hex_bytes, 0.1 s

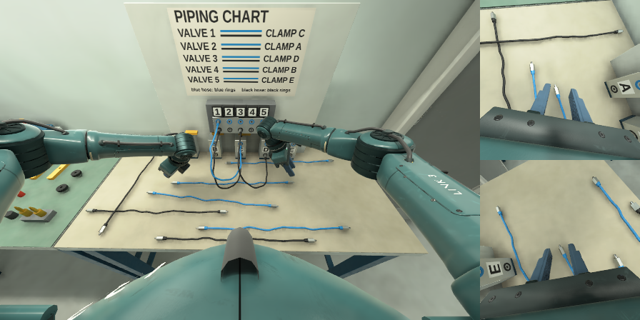R 205 477 422, 54 83 -16, -27 -1 -96, 33. L -267 471 412, -51 82 26, 47 0 89, 37. Base. Head 0 45. Camera 566, 0 71 71, 100 0 0

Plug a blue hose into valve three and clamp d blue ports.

7C87F28547DE7FF82CB3B7D080D8668228007D5AA7800800800800800
